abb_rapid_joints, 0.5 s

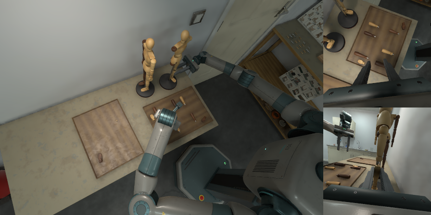R joints 53 31 -55 41 -25 72 -106, 777 -195 111, 26 97 0, 97 -26 0, 22. L joints 72 38 -70 109 -95 86 -12, 578 113 150, 1 -29 -96, -98 -17 4, 48. Torso joints 739. Base. Camera 530 405 1028, 14 -35 -93, -73 -66 14
T_ROB_R: MoveAbsJ [52.8,31.2,-55.0,40.9,-25.3,71.7,-106.3], vmax, fine, tool0;
T_ROB_R: g_MoveTo 22.1;
T_ROB_L: MoveAbsJ [72.0,38.2,-70.2,109.0,-95.2,86.5,-12.0], vmax, fine, tool0;
T_ROB_L: g_MoveTo 48.0;
Set_torso [738.9];
Set_base [0.0,0.0,0.0];

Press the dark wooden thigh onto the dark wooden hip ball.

T_ROB_R: MoveAbsJ [52.8,31.1,-55.1,41.1,-25.4,71.4,-106.1], vmax, fine, tool0;
T_ROB_R: g_MoveTo 0.0;
T_ROB_L: MoveAbsJ [71.4,35.4,-73.6,110.7,-102.6,92.7,29.2], vmax, fine, tool0;
Set_base [0.1,0.1,0.0];
